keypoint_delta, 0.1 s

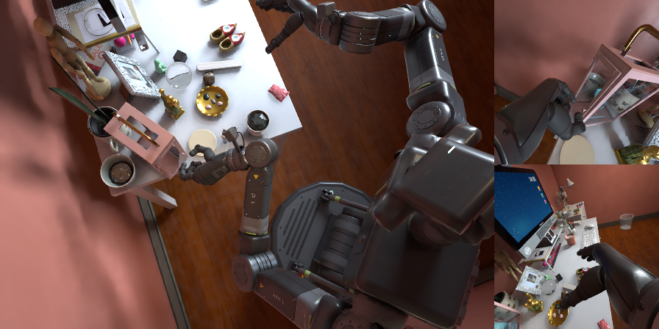R 47 723 490, -80 59 -10, -15 -4 99, 96, tips 15 -12 123, 21 106 124, 4 106 125, -13 107 122, -28 104 102. L -161 922 219, -71 53 46, 55 0 84, 11, tips 17 -29 107, 17 -66 108, 6 -43 74, -10 -40 66, -22 -39 60. Camera 1005, 0 98 21, 100 0 0

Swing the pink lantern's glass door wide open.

R500500500500501500500500500 L491501508502500505497500497t500500500i500500500m500500500r500500500l500500500
